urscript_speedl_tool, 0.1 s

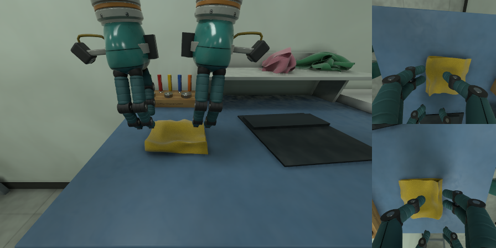R 32 115 229, -7 100 4, -1 4 -100, 33, tips 0 -26 146, 12 24 147, -12 25 146. L -79 118 228, 7 100 3, 0 -3 100, 33, tips 0 26 145, 12 -25 147, -12 -24 147. Base. Head 0 31. Camera 1057, 0 52 85, 100 0 0

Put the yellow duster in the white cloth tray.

speedl(in_tool([-0.013, 0.019, 0.050, 0.09, 0.05, -0.01]), a=5) # right
rq_move(174) # right
set_thumb([0.000, 0.000, 0.000]) # right
set_index([0.000, 0.000, 0.000]) # right
set_middle([0.000, 0.000, 0.000]) # right
speedl(in_tool([-0.011, -0.015, 0.053, -0.08, 0.05, 0.01]), a=5) # left
rq_move(173) # left
set_thumb([0.000, 0.000, 0.000]) # left
set_index([0.000, 0.000, 0.000]) # left
set_middle([0.000, 0.000, 0.000]) # left
set_base([0.000, 0.000, 0.00])
set_head([0.00, 0.00])
